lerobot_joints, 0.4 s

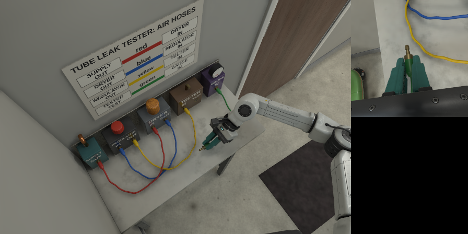R joints 58 80 -95 85 -63 65 -68, 849 19 70, 5 64 -76, 100 -7 0, 15. Torso joints 412. Camera 626 328 1041, 37 -25 -90, -58 -82 -1
{"j1.pos": 58.4, "j2.pos": 79.7, "j3.pos": -95.2, "j4.pos": 85.2, "j5.pos": -62.8, "j6.pos": 65.4, "j7.pos": -68.1, "grip.pos": 15, "t1.pos": 412.2}

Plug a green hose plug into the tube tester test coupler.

{"j1.pos": 62.4, "j2.pos": 81.6, "j3.pos": -95.6, "j4.pos": 87.9, "j5.pos": -66.5, "j6.pos": 56.8, "j7.pos": -54.5, "grip.pos": 0, "t1.pos": 412.3}
